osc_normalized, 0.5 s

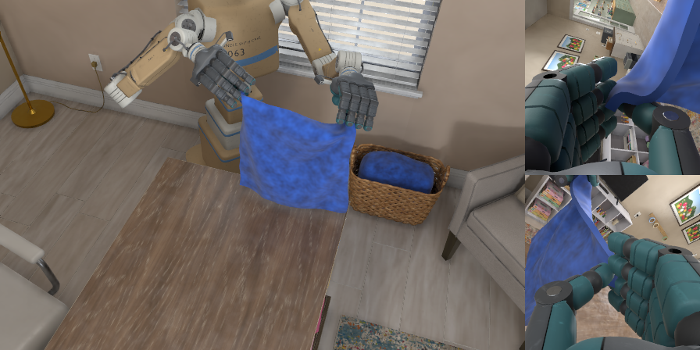R 636 -268 1227, 93 30 -20, 34 -55 76, 0, tips 0 -11 178, 43 5 183, 14 5 183, -14 5 183, -43 5 183. L 872 -21 1190, 86 -50 -8, -21 -21 -95, 0, tips 0 13 180, 43 -5 183, 14 -5 183, -14 -5 183, -43 -5 183. Camera 1728 -751 2145, -61 31 -73, 45 89 0

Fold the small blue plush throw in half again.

[-0.092, -0.008, -0.100, -0.304, -0.197, 0.075, 1.00, 0.000, 0.000, 0.000, 0.000, 0.000, 0.000, 0.000, 0.000, 0.000, 0.000, 0.000, 0.000, 0.000, 0.000, 0.000, -0.035, -0.007, 0.082, 0.157, -0.078, -0.003, 1.00, 0.000, 0.000, 0.000, 0.000, 0.000, 0.000, 0.000, 0.000, 0.000, 0.000, 0.000, 0.000, 0.000, 0.000, 0.000]
